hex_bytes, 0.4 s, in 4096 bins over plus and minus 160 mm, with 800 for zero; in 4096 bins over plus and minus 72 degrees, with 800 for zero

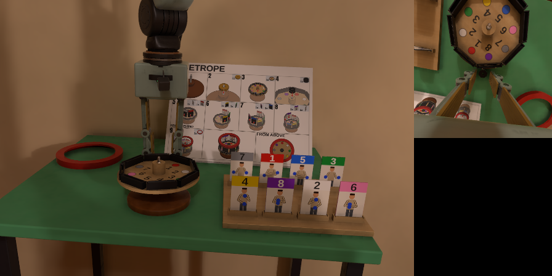R -100 325 843, 0 100 0, -100 0 -1, 42. Camera 377, 1 30 95, 100 -3 0

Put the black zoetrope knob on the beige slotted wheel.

7FF801845800800800C6B
